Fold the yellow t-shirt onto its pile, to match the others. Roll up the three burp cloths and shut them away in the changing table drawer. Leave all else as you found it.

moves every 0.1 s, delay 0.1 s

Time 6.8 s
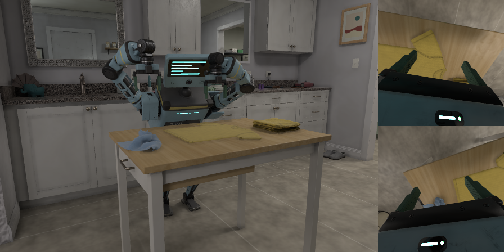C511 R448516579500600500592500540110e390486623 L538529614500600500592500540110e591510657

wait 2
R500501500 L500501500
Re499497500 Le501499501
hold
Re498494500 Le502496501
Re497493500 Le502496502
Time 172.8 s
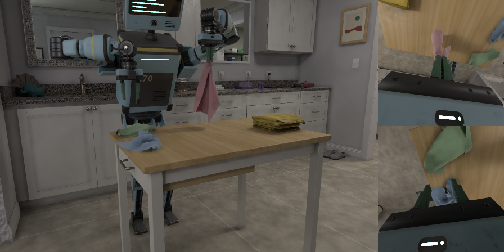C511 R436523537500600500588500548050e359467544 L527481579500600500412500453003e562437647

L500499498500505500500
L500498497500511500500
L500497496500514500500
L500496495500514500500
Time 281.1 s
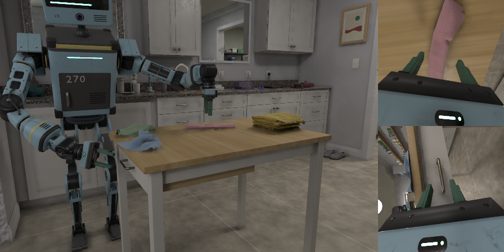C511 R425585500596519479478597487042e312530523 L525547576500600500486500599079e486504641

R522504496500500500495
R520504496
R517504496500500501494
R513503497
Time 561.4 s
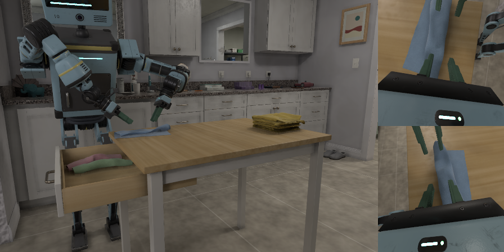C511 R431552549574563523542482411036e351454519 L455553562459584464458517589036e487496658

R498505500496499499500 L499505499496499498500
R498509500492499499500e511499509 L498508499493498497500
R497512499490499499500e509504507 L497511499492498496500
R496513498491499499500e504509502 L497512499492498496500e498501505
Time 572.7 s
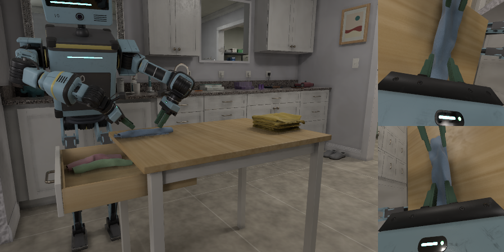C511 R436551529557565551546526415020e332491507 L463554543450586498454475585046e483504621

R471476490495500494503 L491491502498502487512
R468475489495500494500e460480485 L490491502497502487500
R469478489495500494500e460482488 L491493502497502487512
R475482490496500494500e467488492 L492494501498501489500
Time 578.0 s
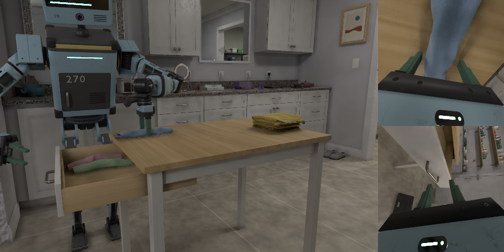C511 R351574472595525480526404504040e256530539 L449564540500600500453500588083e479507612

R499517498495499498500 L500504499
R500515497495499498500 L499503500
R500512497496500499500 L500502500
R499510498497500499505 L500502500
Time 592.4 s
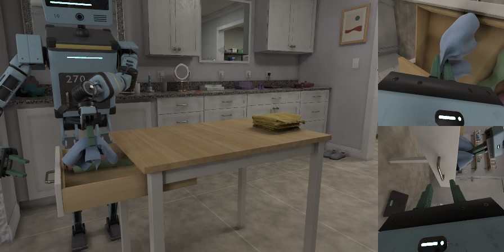C511 R350582471596520479523403513042e263536542 L416562466525585454459552575006e424500564

L502512496497500499500
L503510497498500499500
L504509499
L504509500500499499500
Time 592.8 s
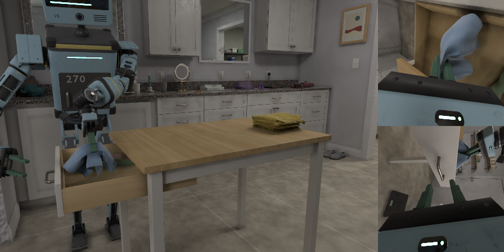C511 R350582471596520479523403513042e263536542 L418566465526584452460555574006e421502564

L506508501501499499500
L505508502
L504508503501499499500
L505509504
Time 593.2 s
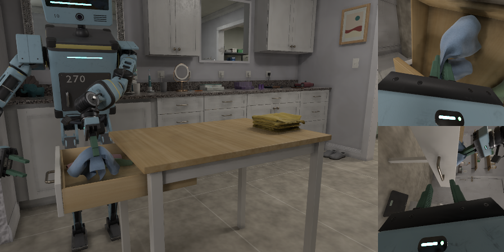C511 R350582471596520479523404513042e263536542 L420570466528584454460554574006e419503564

L503508504501499499500
L504509504
L503508503501500499500
L503505502
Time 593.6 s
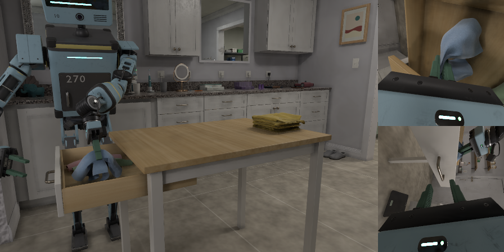C511 R350582471596520479523403513042e263536542 L422574467530584455460553574006e418504565

L500501501501500500500
hold
hold
L501502502501499500500
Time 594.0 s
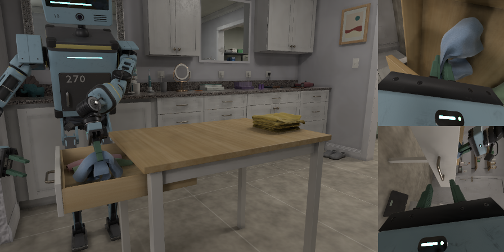C511 R350582471596520479523403513042e263536542 L422574468530585456460553575006e417504564

L502506504
L502508505502500500500
L502508506502500500500
L500507507502499500500
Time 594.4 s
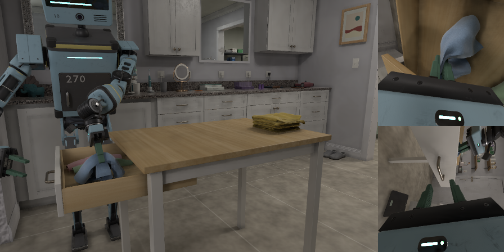C511 R350582471596520479523403513042e263536542 L422577470530586459459551576006e417505565

L501508507503499500500
L501507507
L500507507502499500500
L501507507503499501500
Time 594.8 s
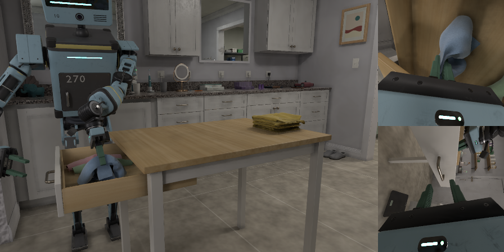C511 R350582471596520479523403513042e263536542 L423580473531587462458548577006e418507566

L499506506503500501500
L501507507503500501500
L500507507503500501500
L500507508503500501500
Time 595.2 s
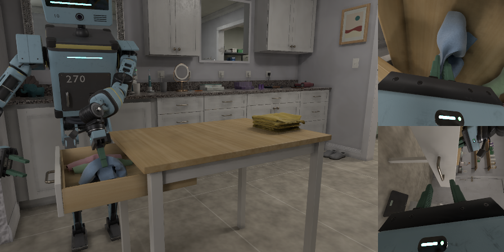C511 R350582471596520479523403513042e263536542 L423583476529589466457544579006e418508566

L499506507503500501500
L500506507503500501500
L499505508503500501500
L500505508503499501500e507501501
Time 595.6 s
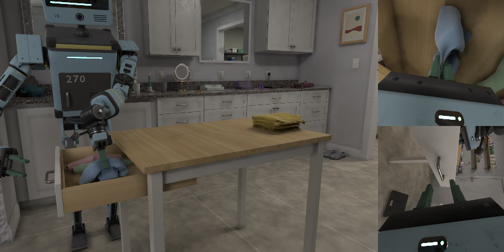C511 R350582471596520479523403513042e263536542 L422586479528591470457540581006e420509567

L499506508503499501500e505500500
L499505508503500502500e503501501
L498505508503500502500e503502502
L499506508504500502500
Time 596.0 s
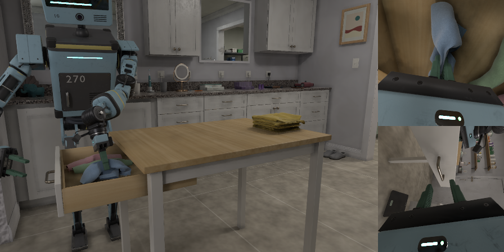C511 R350582471596520479523403513042e263536542 L422589483525593475455534583006e421509568

L498506509504500502500
L498504508504500502500
L498505509504500502500
L497504509504500502500
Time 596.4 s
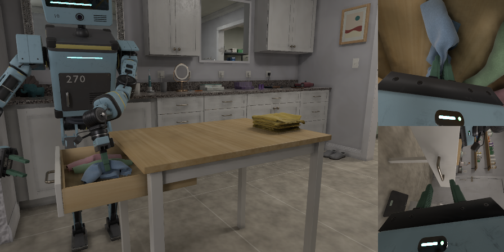C511 R350582471596520479523403513042e263536542 L421590486523595480454529584006e422510568

L497503508504500502500
L497503508504500502500
L497503509503500503500
L497503509503500503500
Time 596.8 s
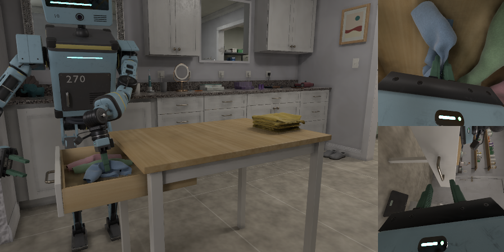C511 R350582471596520479523403513042e263536542 L419592490519597485453523586006e424512569

L498502508504500502500
L497501507504500502500
L496501507503500503500
L497502506503500502500
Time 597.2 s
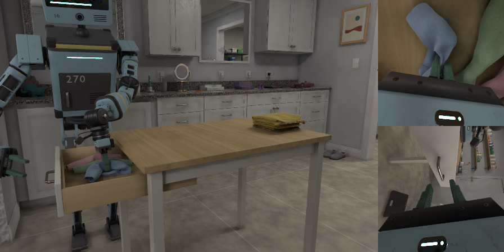C511 R350582471596520479523403513042e263536542 L418592493516598490453516587006e425512570

L499502504502500501500
L499501502501500501500
L500500501
hold
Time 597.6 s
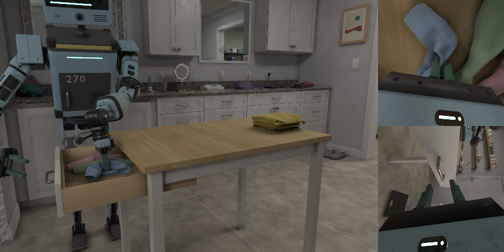C511 R350582471596520479523403513042e263536542 L418593494514599492453514587006e425513570

hold
L499500499
L497499498500499500500
L495499497499499500500
L494499496498499500500
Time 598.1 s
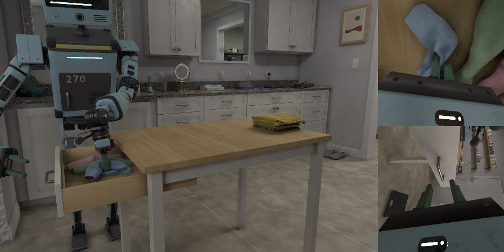C511 R350582471596520479523403513042e263536542 L417593494514599492452514586006e424512570

L494499496499498500500
L495498495499498500500
L495498494498498500500
L495499495
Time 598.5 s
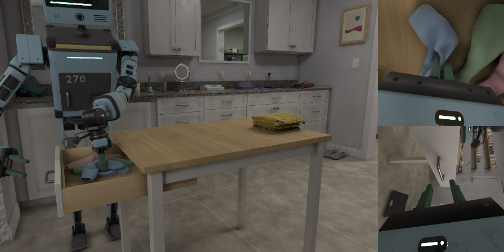C511 R350582471596520479523403513042e263536542 L414592492515598490450516585006e421511568

L496500495498499500500
L496500494497499500500
L496500494497499499500
L497500494497499499500
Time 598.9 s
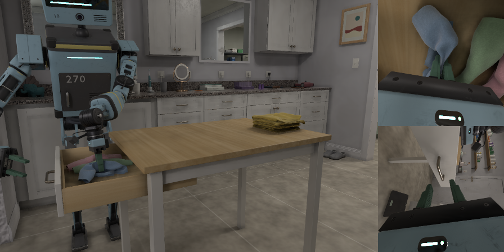C511 R350582471596520479523403513042e263536542 L413592489515598487448519583006e418511568

L497500492496499500500
L497500492496499500500
L497500493497499500500
L499501493497499500500
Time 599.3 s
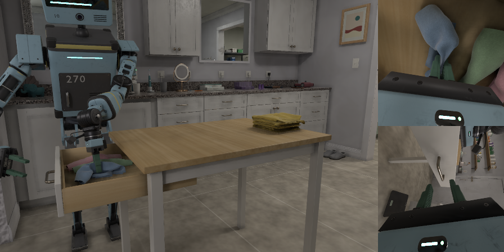C511 R350582471596520479523403513042e263536542 L411592486516597482447524581006e414510567

L498500493496499500500
L499500494
L500501497498500500500
hold
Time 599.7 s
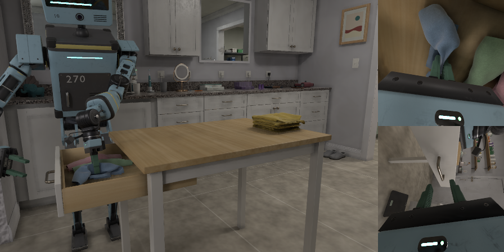C511 R350582471596520479523403513042e263536542 L411592484516596478446527580006e412509567

L501501500
hold
hold
hold
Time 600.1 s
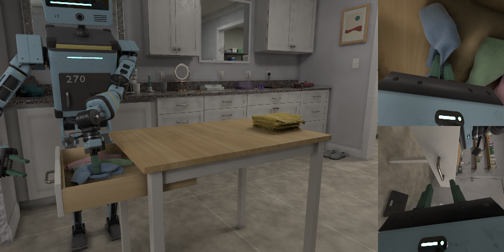C511 R350582471596520479523403513042e263536542 L411592483516596477446528580006e412510567

L499496500
L499492500501501500500
L499489499501502500500
L498487499
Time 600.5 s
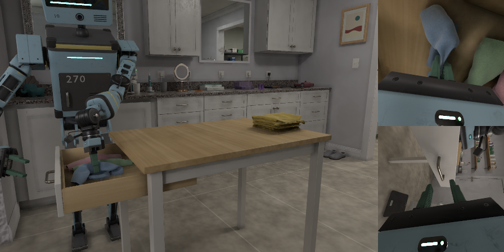C511 R350582471596520479523403513042e263536542 L411590483516596478447527580006e415509567

L498486500501501501500
L499486500501502501500
L497485500
L497485499501501500500
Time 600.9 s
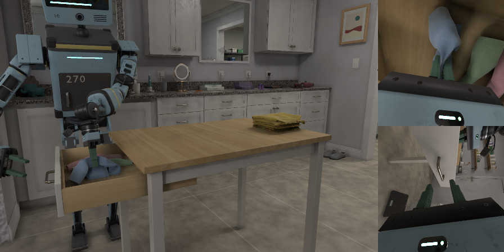C511 R350582471596520479523403513042e263536542 L410584483514596478449526582006e421509567

L497485499501502500500e506491497
L496484499
L498484499501501501500
L497484499501502501500
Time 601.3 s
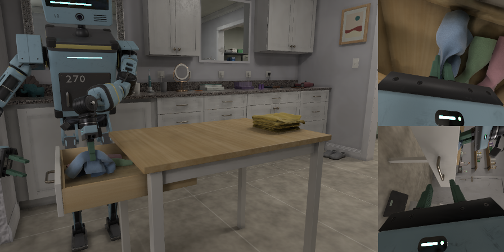C511 R350582471596520479523403513042e263536542 L408577483514597479451526583006e423505566

L497483499501502501500
L497482499501501501500
L497481500502501501500
L497481501
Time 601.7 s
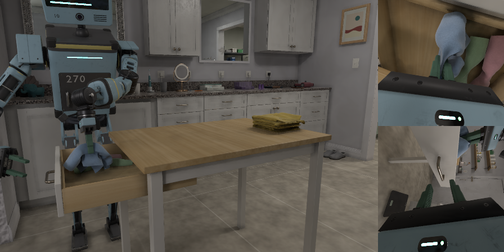C511 R350582471596520479523403513042e263536542 L407569482512597480452523585006e426502565

L498481501501502500500
L499481501502502500500
L499480502502501501500
L498478503502500502500
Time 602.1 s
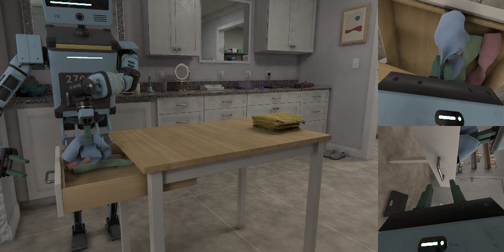C511 R350582471596520479523403513042e263536542 L406560483511598482454521586006e428499565

L500478504502500501500
L502478504502500501500e509489498
L502479505502500501500e510489499
L502479506502500501500
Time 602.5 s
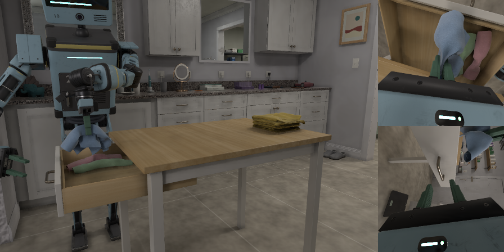C511 R350582471596520479523403513042e263536542 L406551484509598485454518587006e432495564

L502481507502500501500
L503483507503500501500
L505485510503500501500
L508486513503500500500
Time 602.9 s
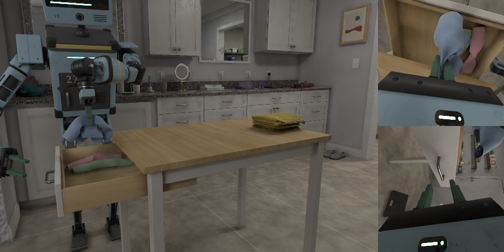C511 R350582471596520479523403513042e263536542 L408542488507599488454514587006e436493565

L512486518503500500500
L515486522503500500500
L518487524504499500500
L519488525504499500500e526498512
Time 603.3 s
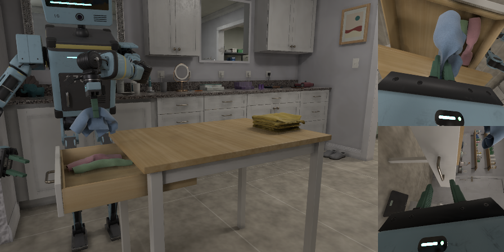C511 R350582471596520479523403513042e263536542 L413536496508599492453511588006e446493569

L520490527504500500500e528498515
L521492528504500500500e526500516
L520494526504500501500
L519497525504500500500
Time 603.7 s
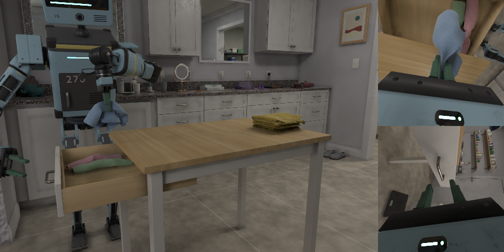C511 R350582471596520479523403513042e263536542 L423532509507600498453505588006e457493576

L518499523503500499500e521497515
L518501522503500499500e521491515
L518502523503500498500e521490516
L519502524503500498500e521489517
